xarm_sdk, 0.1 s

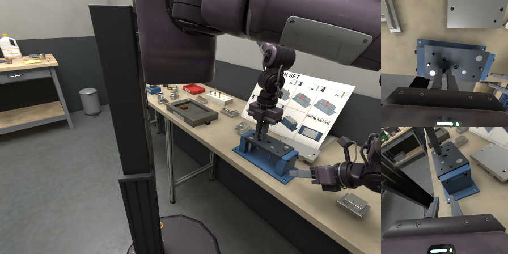R 409 -167 66, -39 72 -57, 92 28 -28, 26. L 357 1 110, 0 -4 -100, 48 -88 3, 11. Base. Camera -7 -592 510, 13 86 -49, 99 -15 1
right.set_servo_cartesian([408.7, -167.1, 66.3, -153.9, -50.4, 86.2])
right.set_gripper_position(199)
left.set_servo_cartesian([357.3, 1.2, 110.4, 178.0, 0.8, 28.6])
left.set_gripper_position(82)
base.move(0.0, 0.0, 0.0)

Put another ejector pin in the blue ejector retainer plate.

right.set_servo_cartesian([408.7, -167.4, 66.2, -153.9, -50.3, 86.2])
left.set_servo_cartesian([357.5, 0.7, 106.8, 177.9, 0.8, 28.6])
left.set_gripper_position(0)
base.move(-0.1, -0.2, 0.0)
